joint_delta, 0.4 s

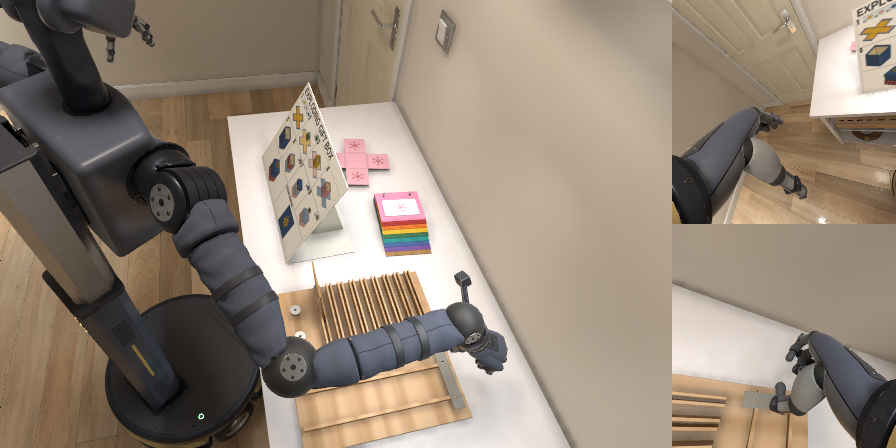R joints -30 64 40 77 59 -61 28, 358 -733 89, 2 16 -99, 61 -78 -12, 22, tips 17 21 107, 17 73 108, 6 44 74, -10 40 66, -22 39 60. L joints 61 124 -40 142 102 -59 30, 317 374 342, 0 0 -100, -100 0 0, 96, tips 15 12 123, 21 -106 124, 4 -106 125, -13 -107 122, -28 -104 102. Torso joints 719. Base. Camera -168 -729 1002, 50 38 -78, 66 -75 6

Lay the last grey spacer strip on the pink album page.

R445441556527508569321500t500500500i500500500m500500500r500500500l500500500 B500500500
